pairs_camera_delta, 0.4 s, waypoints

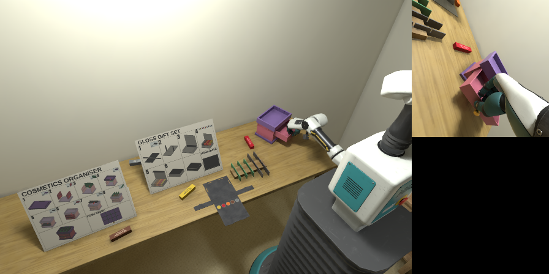R 507 -19 1596, 12 49 87, -84 -42 35, 0, tips 15 38 125, 19 51 124, 2 49 121, -10 40 67, -22 39 59. Base. Camera 1981, -2 -72 -69

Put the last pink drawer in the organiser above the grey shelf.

position x=-21 y=-13 z=+16 rotation rx=+0.1 ry=-0.6 rz=-0.7 thumb thumb_x=+1 thumb_y=+24 thumb_z=-10 index index_x=+0 index_y=-12 index_z=-6 middle middle_x=+3 middle_y=-10 middle_z=-6 ring ring_x=+0 ring_y=+0 ring_z=+0 little little_x=+0 little_y=+0 little_z=+0 | base forward=+0 left=+0 turn_left=+0.0
